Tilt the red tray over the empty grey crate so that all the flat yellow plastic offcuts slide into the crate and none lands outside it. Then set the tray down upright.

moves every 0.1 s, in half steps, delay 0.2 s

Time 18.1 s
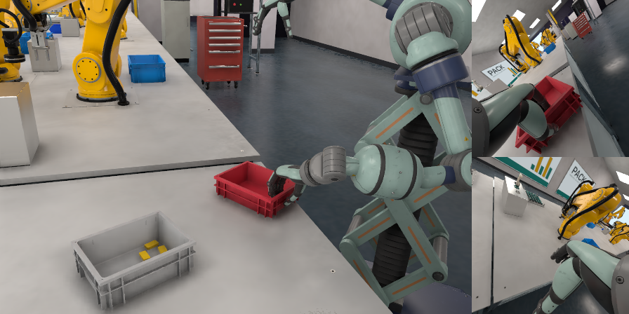C524 R532534571500600500412500547096t515488623i521606624m504606625r487607622e600489629 L537629475479596516555526421021t515471624i520434625m505436625r488442619e640594448

L504450498t500511500i501488500m500489500r499487501
L505432491t500512500i501489500m500489500r499486501
L509418484t500510500i500491500m500491500r500488500
L520412474i500495500
L527416465i500499500e486482469
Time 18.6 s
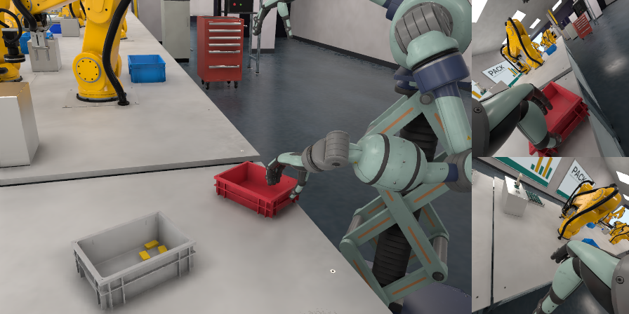C524 R532534571500600500412500547096t515488623i521606624m504606625r487607622e600489629 L537616474479596516555525421057t515488624i521414625m504418625r487419622e640591442

L532428456i500501500e493482473
L532442454i500502500
L529458459i500502500
L524470467
L514484480i500501500
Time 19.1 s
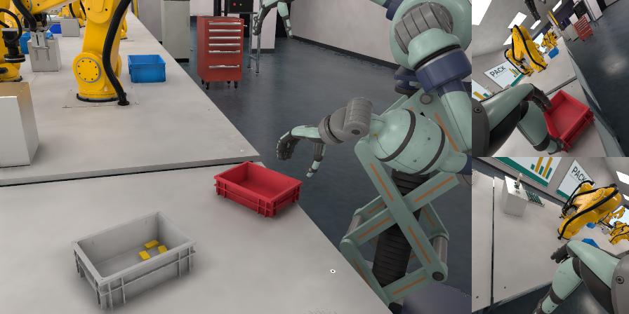C524 R532534571500600500412500547096t515488623i521606624m504606625r487607622e600489629 L544597464479596516555526421064t515492624i521413625m504415625r488414622e643585436

hold
hold
L503500499
hold
hold
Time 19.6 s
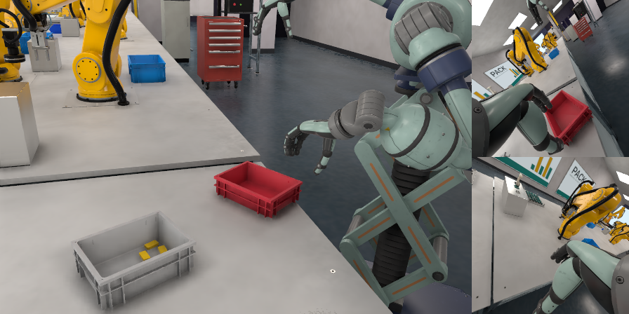C524 R532534571500600500412500547096t515488623i521606624m504606625r487607622e600489629 L546594461479596516555526421063t515492624i521414625m504415625r488414622e644584435

L504500498
hold
L502500497
hold
hold
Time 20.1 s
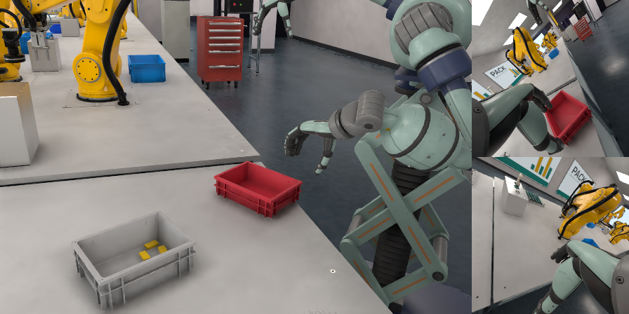C524 R532534571500600500412500547096t515488623i521606624m504606625r487607622e600489629 L547595461479596516555526421063t515492624i521414625m504415625r488414622e644584435

hold
hold
hold
hold
hold
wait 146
done
